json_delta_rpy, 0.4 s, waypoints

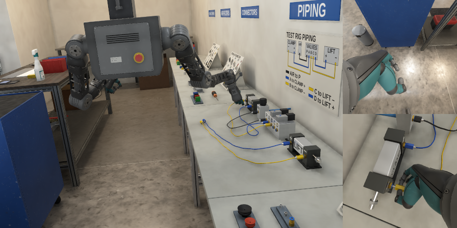R 534 -642 834, 57 -39 -72, -80 -5 -60, 3, tips 18 34 106, 21 59 108, 7 45 63, -10 43 56. L 506 196 990, 53 -27 -80, 28 -84 47, 13, tips 17 -27 106, 17 -67 108, 6 -44 74, -10 -41 66. Base. Camera -1489 -251 1447, 95 5 -31, 2 -100 -9

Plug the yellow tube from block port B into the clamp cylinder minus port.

{"right": {"position": {"x": 3.9, "y": -14.7, "z": 4.8}, "rotation": {"roll": -0.2, "pitch": -0.1, "yaw": 0.1}, "grip": 0.00, "thumb": {"thumb_x": 2.4, "thumb_y": 18.1, "thumb_z": -11.1}, "index": {"index_x": 0.8, "index_y": -17.3, "index_z": -10.3}, "middle": {"middle_x": 0.0, "middle_y": 0.1, "middle_z": 0.0}, "ring": {"ring_x": 0.0, "ring_y": 0.1, "ring_z": 0.0}}, "left": {"position": {"x": 0.6, "y": -0.9, "z": 0.1}, "thumb": {"thumb_x": 0.0, "thumb_y": 0.4, "thumb_z": -0.5}, "index": {"index_x": 0.6, "index_y": 0.3, "index_z": -0.1}, "middle": {"middle_x": 0.0, "middle_y": 0.0, "middle_z": -0.1}, "ring": {"ring_x": 0.0, "ring_y": 0.0, "ring_z": 0.1}}, "base": {"forward": -0.1, "left": 0.0, "turn_left": 0.0}}
